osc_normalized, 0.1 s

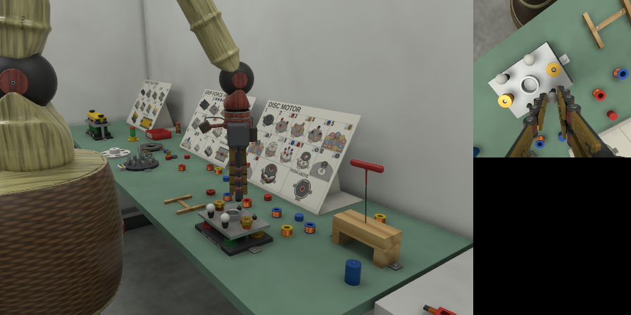R 482 -115 102, 0 0 -100, 39 92 0, 19. Base. Camera 98 -934 449, 40 87 -28, 91 -42 -1

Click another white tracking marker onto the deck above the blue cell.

[0.002, 0.005, -0.017, 0.000, 0.000, 0.000, 1.00, 0.000, 0.000, 0.000]
